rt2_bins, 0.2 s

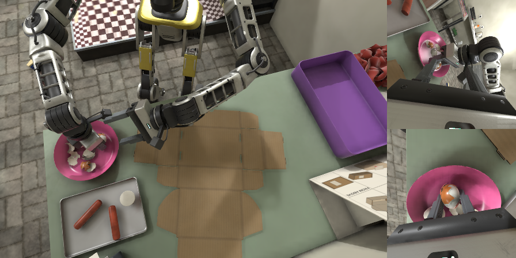R 591 -119 823, 0 0 -100, 55 83 0, 36. L 578 -17 951, 30 -89 -34, -45 -45 77, 70. Base. Camera 743 202 1498, -35 -1 -94, -15 99 4

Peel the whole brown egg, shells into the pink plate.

0 128 128 128 128 128 128 178 128 128 128 128 128 128 94 128 128 128
